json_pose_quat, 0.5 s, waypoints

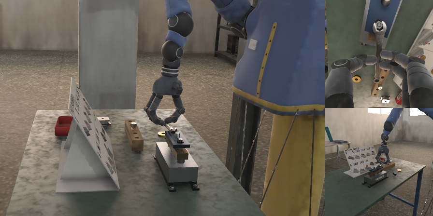R 626 111 139, 8 1 -100, 100 5 8, 5, tips 0 -16 159, 15 12 161, -15 12 161. Base. Camera 1184 1356 604, -39 -88 -29, -92 39 5
{"arm": {"position": [0.626, 0.111, 0.139], "rotation": [0.026, 0.689, 0.724, 0.029], "gripper": 0.005, "thumb": [0.000, -0.016, 0.159], "index": [0.015, 0.012, 0.161], "middle": [-0.015, 0.012, 0.161]}, "base": [0.000, 0.000, 0.000]}

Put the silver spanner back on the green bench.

{"arm": {"position": [0.623, 0.112, 0.139], "rotation": [0.025, 0.698, 0.715, 0.028], "gripper": 0.000, "thumb": [0.000, -0.011, 0.156], "index": [0.015, 0.006, 0.157], "middle": [-0.015, 0.008, 0.159]}}
